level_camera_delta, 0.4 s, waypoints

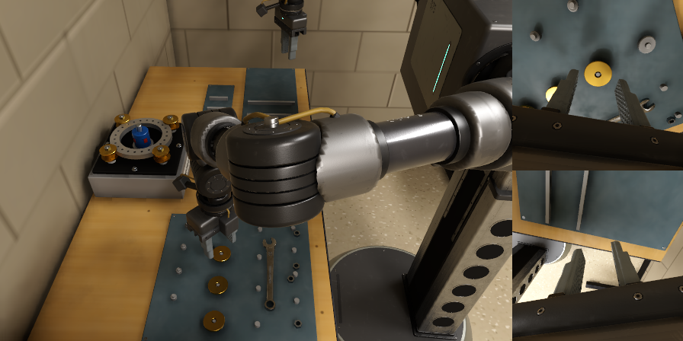R 97 567 1131, 0 100 0, -41 0 91, 36. L -73 681 509, 0 100 0, 73 0 68, 49. Base. Camera 727, 0 68 73, 100 0 0

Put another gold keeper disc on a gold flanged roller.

R500500500 L500528500500500500500 B500500500
